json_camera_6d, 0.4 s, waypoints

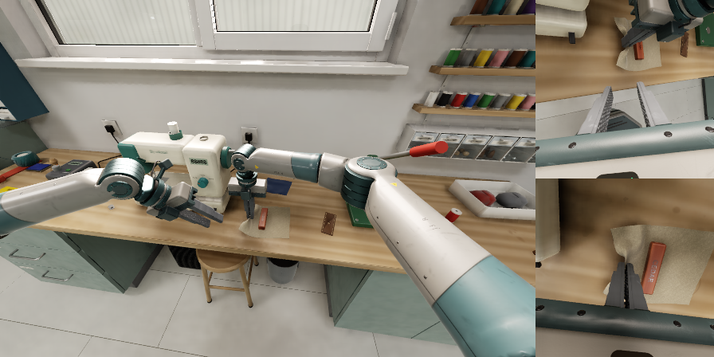R -68 143 732, 1 79 61, 99 6 -9, 3. L -170 129 574, 53 50 68, 84 -37 -39, 44. Base. Camera 587, 0 -80 -61
{"right": {"position": [-0.068, 0.143, 0.732], "rotation": [0.111, -0.604, 0.789, 0.994, 0.063, -0.091], "gripper": 0.003}, "left": {"position": [-0.170, 0.129, 0.574], "rotation": [-0.054, -0.785, 0.618, 0.844, -0.367, -0.392], "gripper": 0.044}, "base": [0.000, 0.000, 0.000]}

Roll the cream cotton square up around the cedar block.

{"right": {"position": [-0.029, 0.123, 0.711], "rotation": [0.111, -0.601, 0.791, 0.957, 0.280, 0.078], "gripper": 0.005}, "left": {"position": [-0.170, 0.130, 0.574], "rotation": [-0.054, -0.785, 0.617, 0.844, -0.367, -0.392], "gripper": 0.044}, "base": [0.000, 0.000, 0.000]}
